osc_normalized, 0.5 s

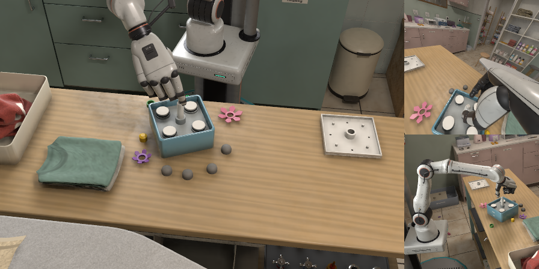R 623 107 175, -20 28 -94, 81 58 0, 25, tips 21 34 177, 21 99 178, 9 61 105, -14 57 94, -30 56 85. Camera 1607 500 1087, -66 -22 -72, -32 95 1

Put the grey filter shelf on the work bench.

[0.000, 0.005, -0.443, 0.000, 0.001, -0.013, 0.63, 0.000, 0.000, 0.000, 0.000, 0.000, 0.000, 0.000, 0.000, 0.000, 0.000, 0.000, 0.000, 0.000, 0.000, 0.000]
